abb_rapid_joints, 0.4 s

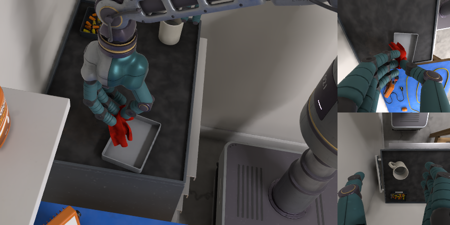R joints -9 33 -13 106 -19 42 -77, 656 -231 191, 0 0 -100, 0 100 0, 202, tips 0 -119 232, 37 116 235, 0 116 235, -37 116 235. L joints 6 49 5 77 -29 57 3, 808 261 160, 0 1 -100, -98 18 1, 1, tips 0 34 227, 37 8 229, 0 5 230, -37 8 229. Torso joints 291. Camera 716 917 1079, -5 -59 -81, -98 -11 14
T_ROB_R: MoveAbsJ [-9.3,33.3,-13.1,105.9,-19.4,42.4,-77.2], vmax, fine, tool0;
T_ROB_R: g_MoveTo 201.7;
T_ROB_R: Set_thumb [0.0,-119.0,232.1];
T_ROB_R: Set_index [36.8,116.4,234.7];
T_ROB_R: Set_middle [0.0,116.4,234.7];
T_ROB_R: Set_ring [-36.8,116.4,234.7];
T_ROB_L: MoveAbsJ [6.1,49.1,4.7,76.8,-29.0,56.6,3.4], vmax, fine, tool0;
T_ROB_L: g_MoveTo 1.2;
T_ROB_L: Set_thumb [0.0,34.1,227.1];
T_ROB_L: Set_index [36.8,8.2,228.6];
T_ROB_L: Set_middle [0.0,4.6,230.4];
T_ROB_L: Set_ring [-36.8,8.1,228.8];
Set_torso [291.2];

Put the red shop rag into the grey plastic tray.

T_ROB_R: MoveAbsJ [-9.2,33.5,-13.0,105.6,-19.4,42.5,-77.2], vmax, fine, tool0;
T_ROB_L: MoveAbsJ [7.0,48.8,3.7,83.5,-30.7,50.4,3.2], vmax, fine, tool0;
T_ROB_L: g_MoveTo 0.4;
T_ROB_L: Set_thumb [0.0,32.9,226.3];
T_ROB_L: Set_index [36.9,8.6,228.2];
T_ROB_L: Set_middle [0.0,8.0,228.7];
T_ROB_L: Set_ring [-36.9,8.1,228.9];
